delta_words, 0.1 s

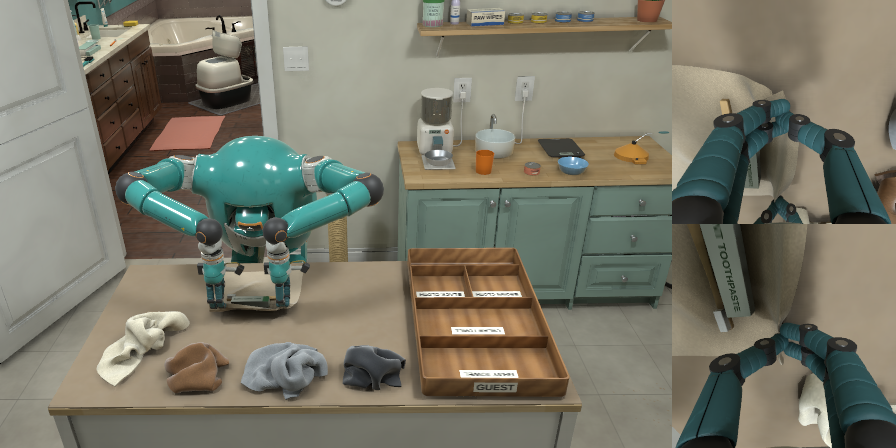R -365 1036 1422, 0 100 0, -5 0 -100, 0, tips 0 -4 142, 12 4 144, -12 6 145. L -185 1035 1415, 0 100 0, -3 0 -100, 0, tips 0 0 141, 12 -2 144, -12 0 143. Base. Camera 1878, -2 48 87, 100 3 0

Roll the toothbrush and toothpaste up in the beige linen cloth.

R up 3 away 6 tipnear 2t500516491i500487493m500485493 L up 3 away 7 tipnear 2t500488493i500513493m500511494
